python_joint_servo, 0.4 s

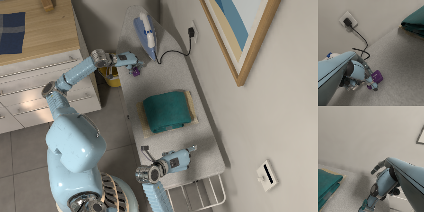R joints 60 40 -22 141 43 -105 87, 481 -10 1030, 0 50 -87, 100 0 0, 73, tips 16 22 126, 17 156 128, 7 69 81, -9 63 71, -21 61 63. L joints -18 55 49 116 65 -69 4, 399 525 902, 0 0 -100, -98 -18 0, 9, tips 18 -66 127, 16 -113 127, 7 -69 80, -10 -64 58, -22 -62 51. Torso joints 309. Camera 289 -427 2337, 11 44 -89, 97 -26 -1
right.servo_j([1.047, 0.696, -0.388, 2.465, 0.745, -1.826, 1.522])
right.gripper.move(0.073)
right.move_thumb(0.016, 0.022, 0.126)
right.move_index(0.017, 0.156, 0.128)
right.move_middle(0.007, 0.069, 0.081)
right.move_ring(-0.009, 0.063, 0.071)
right.move_little(-0.021, 0.061, 0.063)
left.servo_j([-0.319, 0.953, 0.849, 2.027, 1.141, -1.209, 0.065])
left.gripper.move(0.009)
left.move_thumb(0.018, -0.066, 0.127)
left.move_index(0.016, -0.113, 0.127)
left.move_middle(0.007, -0.069, 0.080)
left.move_ring(-0.010, -0.064, 0.058)
left.move_little(-0.022, -0.062, 0.051)
torso.move(0.309)

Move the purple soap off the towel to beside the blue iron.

right.servo_j([1.046, 0.695, -0.389, 2.464, 0.744, -1.825, 1.522])
right.move_thumb(0.017, 0.023, 0.126)
right.move_index(0.016, 0.156, 0.128)
right.move_little(-0.020, 0.061, 0.062)
left.servo_j([-0.318, 0.942, 0.835, 2.027, 1.129, -1.198, 0.062])
left.gripper.move(0.000)
left.move_thumb(0.016, -0.078, 0.125)
left.move_index(0.018, -0.097, 0.124)
left.move_middle(0.008, -0.069, 0.076)
left.move_little(-0.021, -0.062, 0.051)
